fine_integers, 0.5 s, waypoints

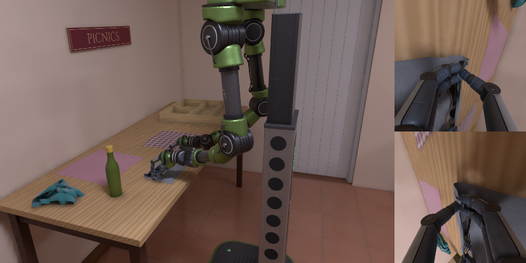R 478 -103 38, 74 0 -67, -67 0 -74, 0, tips 0 -5 146, 12 7 147, -12 6 147. L 481 99 37, 74 0 -67, 67 0 74, 0, tips 0 6 146, 12 -7 147, -12 -5 147. Base. Camera -222 1261 726, 35 -87 -34, -93 -36 -3
47787,-10266,3806,-17265,17210,-7682,0,0,-497,14627,1152,694,14695,-1151,591,14717,48117,9945,3731,17251,17340,7663,0,0,598,14606,1152,-651,14703,-1151,-544,14681,0,0,0

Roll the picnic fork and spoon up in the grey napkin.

47013,-10174,4116,-17230,17136,-7808,1405,0,-1517,14602,1151,1426,14640,-1152,1525,14682,47507,9709,4229,17188,17230,7837,1411,0,1537,14582,1152,-1387,14689,-1151,-1448,14666,-14,4,1
